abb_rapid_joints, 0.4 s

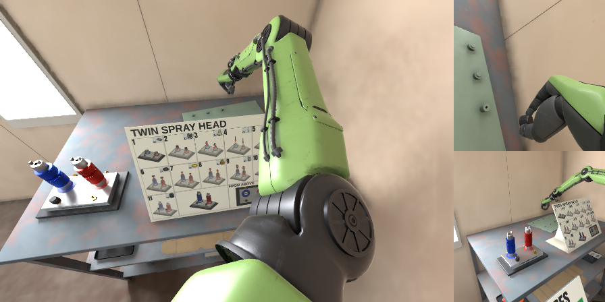R joints -62 124 56 9 112, 561 -674 947, 5 -43 -90, 100 -1 6, 8, tips 15 31 125, 15 63 125, 7 45 65, -10 42 58. Torso joints 659. Base. Head -52 50. Camera 97 -61 1410, 39 -51 -77, -79 -61 0
MoveAbsJ [-62.0,124.4,55.8,8.8,111.8], vmax, fine, tool0;
g_MoveTo 7.8;
Set_thumb [15.3,31.2,124.5];
Set_index [15.4,63.2,125.2];
Set_middle [6.9,44.9,65.0];
Set_ring [-10.1,42.4,57.9];
Set_torso [659.4];
Set_base [0.0,0.0,0.0];
Set_head [-52.1,50.0];

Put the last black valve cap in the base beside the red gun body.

MoveAbsJ [-61.7,124.2,55.8,9.1,111.5], vmax, fine, tool0;
g_MoveTo 0.0;
Set_thumb [16.0,38.0,122.9];
Set_index [16.3,56.6,123.3];
Set_middle [6.9,44.9,64.9];
Set_ring [-10.1,42.4,57.8];
Set_torso [707.1];
